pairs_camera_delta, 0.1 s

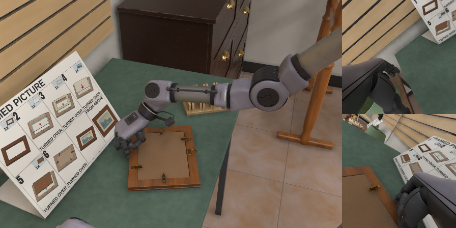R -136 124 1127, -14 82 55, -87 17 -47, 0, tips 21 44 80, 21 49 125, 5 43 74, -11 40 66, -27 38 60. L -261 355 646, 1 78 62, 94 20 -26, 96, tips 15 12 123, 26 -105 124, 5 -106 125, -16 -106 122, -40 -102 103. Camera 1667, -1 -78 -62

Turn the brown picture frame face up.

R: position x=+12 y=+0 z=+1 rotation rx=-0.1 ry=+0.1 rz=-0.1 thumb thumb_x=+0 thumb_y=+0 thumb_z=+0 index index_x=+0 index_y=-2 index_z=+0 middle middle_x=+0 middle_y=+0 middle_z=+0 ring ring_x=+0 ring_y=+0 ring_z=+0 little little_x=+0 little_y=+0 little_z=+0 | L: position x=+1 y=+0 z=+0
